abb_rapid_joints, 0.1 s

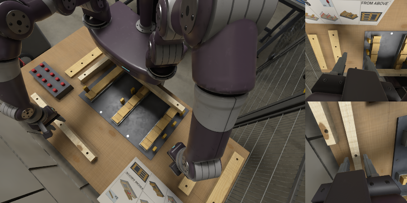R joints -17 61 3 82 0 34 109, 519 -46 79, 0 0 -100, -100 3 0, 44. L joints 49 16 20 106 0 37 -59, 298 460 231, 0 1 -100, -18 -98 -1, 55. Torso joints 789. Base. Camera 366 353 768, -31 -18 -93, -64 77 7
T_ROB_R: MoveAbsJ [-17.2,61.2,2.8,81.6,0.2,34.2,108.8], vmax, fine, tool0;
T_ROB_R: g_MoveTo 43.5;
T_ROB_L: MoveAbsJ [48.6,16.3,20.4,106.4,-0.4,36.6,-58.9], vmax, fine, tool0;
T_ROB_L: g_MoveTo 54.7;
Set_torso [789.1];
Set_base [0.0,0.0,0.0];

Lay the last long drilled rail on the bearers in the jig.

T_ROB_R: MoveAbsJ [-17.2,61.8,2.9,81.1,0.1,33.9,108.8], vmax, fine, tool0;
Set_base [0.2,0.0,0.0];
